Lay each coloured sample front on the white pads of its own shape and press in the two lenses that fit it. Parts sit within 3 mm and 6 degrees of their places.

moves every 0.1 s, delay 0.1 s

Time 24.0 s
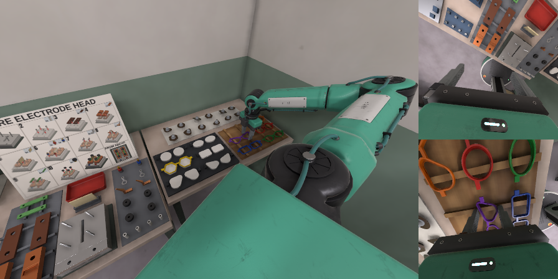C546 R556642394500600500546500411045e623554337 L384575251501600500566500575110e361560170 E451545

R500491499
R499483497
R490478486
R480479473
R473485465e501502500
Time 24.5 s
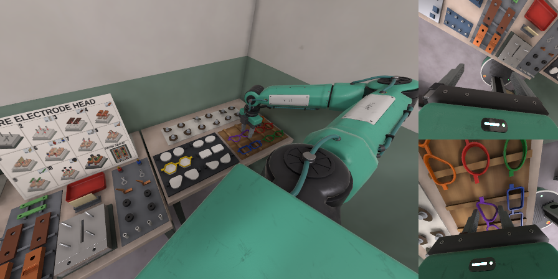C546 R553635391500600500546500411045e624553335 L384575251501600500566500575110e361560169 E451545

R471492462e497504504
R470497461e494503508
R470500460
R470499460
R471500460
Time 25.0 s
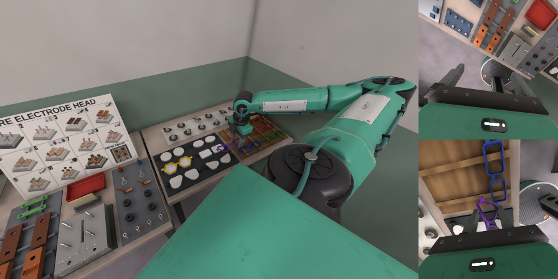C546 R537633371501600500546500411045e622554338 L384575251501600500566500575110e361560170 E451545

R473502464
R477504469500499501500
R485507479
R493508489
R498506495
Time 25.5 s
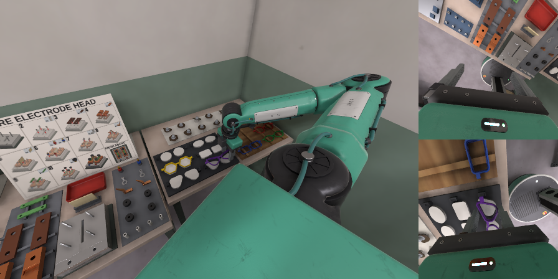C546 R526635356500600500547500412045e616556345 L384575251501600500566500575110e361560170 E451545

R500502498
hold
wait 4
R501499500
hold
hold
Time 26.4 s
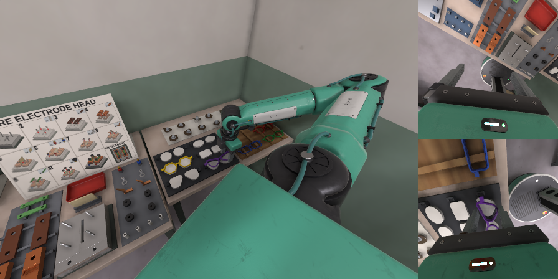C546 R526637356500600500547500412045e615556346 L384575251501600500566500575110e361560170 E451545

R500499499
R500500499
R500504500500501500500
R501508501
R500508501
R500506500
R500504499
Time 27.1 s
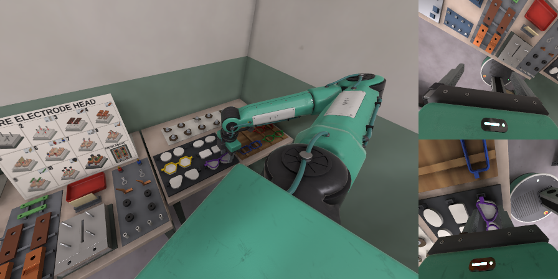C546 R525639356500600500546500411045e614556347 L384575251501600500566500575110e361560170 E451545

R501503499
R500502499
hold
hold
R500500499500500501514
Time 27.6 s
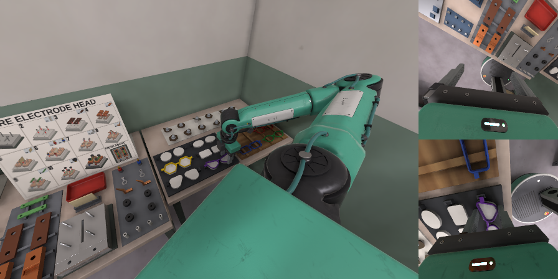C546 R525641357500600500546500411045e613556348 L384575251501600500566500575110e361560170 E451545

R500499499500500501512
hold
R501497499
R501489500
R504480502500500500511
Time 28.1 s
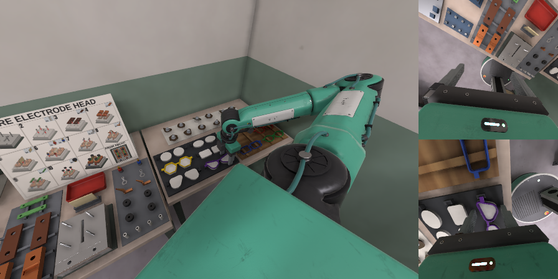C546 R526641357500600500546500411057e614556347 L384575251501600500566500575110e361560170 E451545

R518477509e517498482
R534479518
R544487524
R546494525
R546499526500500499500e520494471
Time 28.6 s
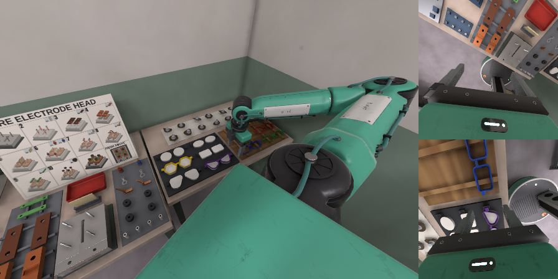C546 R538631364499600500546500411068e624554335 L384575251501600500566500575110e361560170 E451545

R546500526e516497474
R544502524e511498479
R539503521
R526506514
R514509507
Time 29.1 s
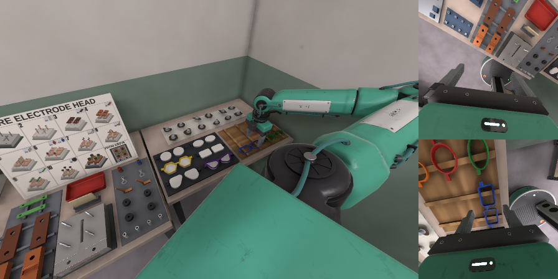C546 R561632377500600500546500411068e632550322 L384575251501600500566500575110e361560170 E451545

R506507502
hold
hold
hold
hold
R500506498500499500484
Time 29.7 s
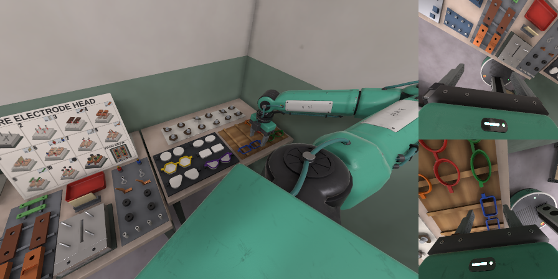C546 R565634379500600500546500411068e632550321 L384575251501600500566500575110e361560170 E451545

R500514497500498500500
R500515497
R500511498
R500507498
R501504498500500500460
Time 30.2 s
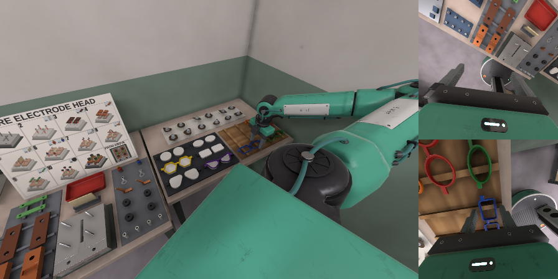C546 R565640378500600500548500412052e631550323 L384575251501600500566500575110e361560170 E451545

R500501499500500500460
R500499499500500500490
R500499499500500500490
R501499499500500500490
hold
R500498499
R499488499e502504497
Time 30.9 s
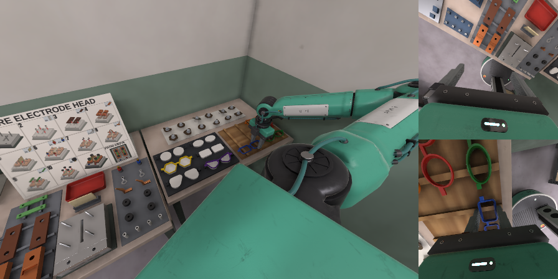C546 R565641378500600500548500412039e631549323 L384575251501600500566500575110e361560170 E451545

R495479498
R477477496
R458481494
R447489493
R445496493
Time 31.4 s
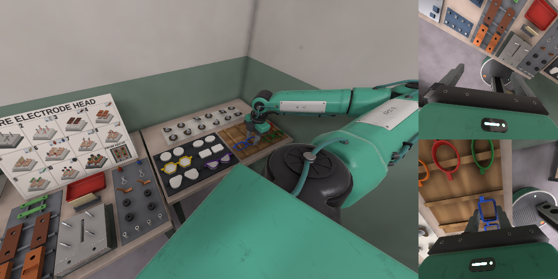C546 R555633377500600500548500412039e629551327 L384575251501600500566500575110e361560170 E451545

R444499492
R446499492
R448501492501501501500
R453503493
R468507495
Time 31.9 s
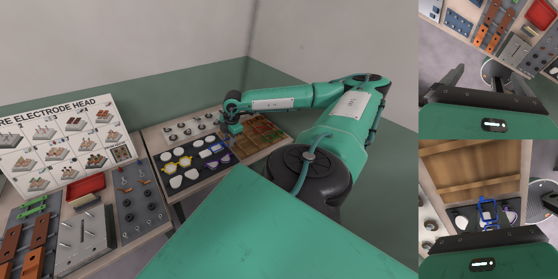C546 R526633374500600500547500412039e614556348 L384575251501600500566500575110e361560170 E451545

R483510497
R494507498
hold
hold
hold
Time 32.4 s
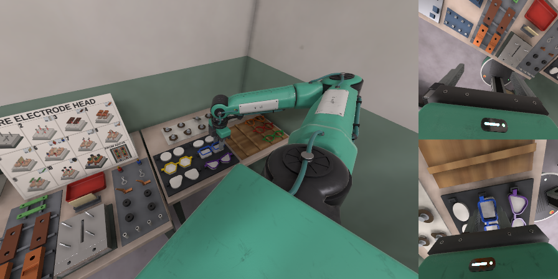C546 R517636373500600500547500412039e606559354 L384575251501600500566500575110e361560169 E451545

R499503498
R498507498
R498508498
R499506499
R500504499
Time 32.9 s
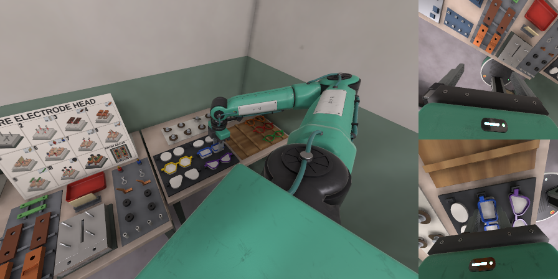C546 R516639372500600500547500412039e605559355 L384575251501600500566500575110e361560170 E451545

R500503499
hold
hold
hold
R501500499500500499514
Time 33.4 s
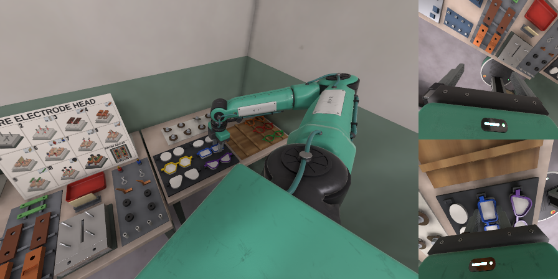C546 R516640373499600500547501412039e605559355 L384575251501600500566500575110e361560170 E451545

R501500499500500499512
R500499499
R500496499
R501487499
R505477502500500500517
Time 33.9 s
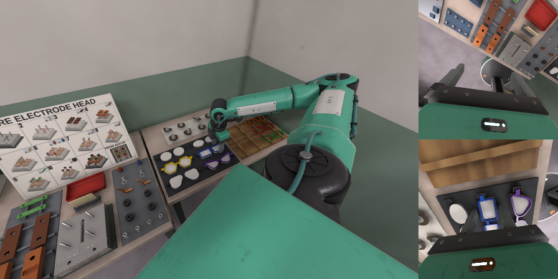C546 R516640372500600500547500412051e605559355 L384575251501600500566500575110e361560170 E451545

R520474510
R536478518
R547486523e529494473 Le501501501
R550494526e526496474
R550498526e522495475
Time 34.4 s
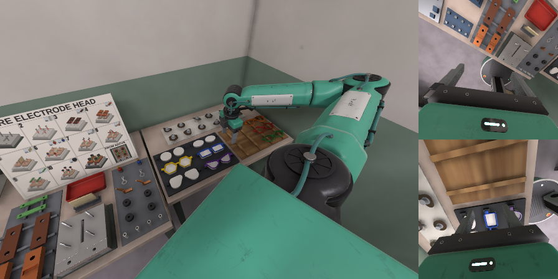C546 R532630381500600500547500412068e615556346 L384575251501600500566500575110e361560170 E451545

R550499526e518494478
R550499526e517497479
R550499526e513497482
R550499526e510499486
R550499526
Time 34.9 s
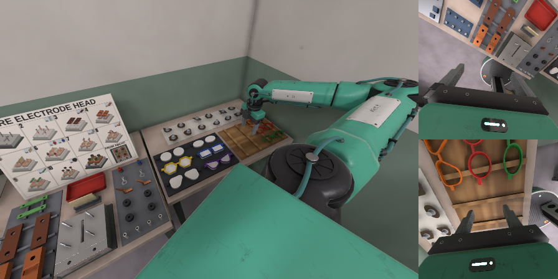C546 R559630395499600500547500412068e625554334 L384575251501600500566500575110e361560170 E451545

R550499526
R550500525
R547502524e502501497
R542505521e500502500
R529509514500501499500e498502503
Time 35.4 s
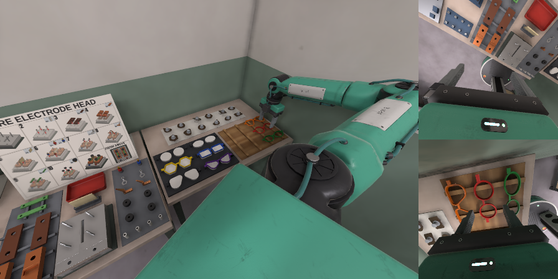C546 R585631409499600500547500412068e628553329 L384575251501600500566500575110e361560170 E451545

R515511507e497502505
R505507502
hold
R500499498
hold
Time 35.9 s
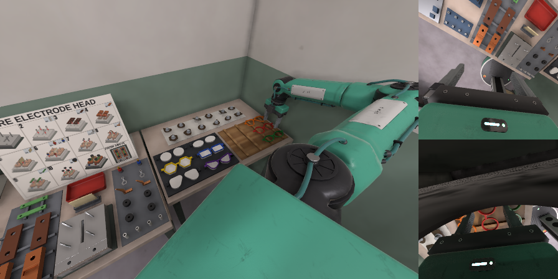C546 R591635412500600499547500412068e628554330 L384575251501600500566500575110e361560169 E451545

R500499499
hold
R499503500500499500497
R499510503
R499514504
R500513502
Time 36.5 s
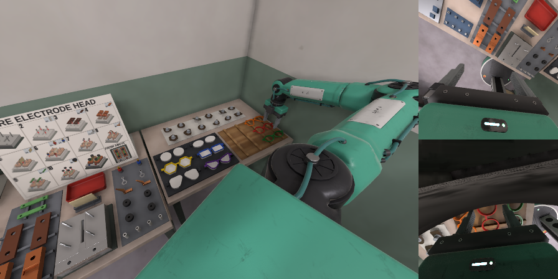C546 R591637413500600499547500412065e627554331 L384575251501600500566500575110e361560170 E451545

R500509499
R500505498
R500501498501500500460
R500500498500500500460
R500500498500500500460
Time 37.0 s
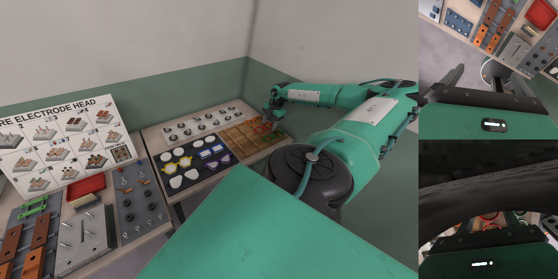C546 R590642414500600500547500412064e626554333 L384575251501600500566500575110e361560170 E451545

R500500499500500500490
R500500499500500500490
R500500499499500500490
R500494499
R499483499
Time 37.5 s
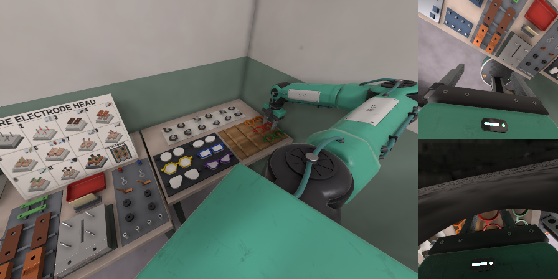C546 R590642413500600500547500412052e626554333 L384575251501600500566500575110e361560170 E451545

R490474495
R473471488501500500500e503502496
R459476483
R452486480
R449495479
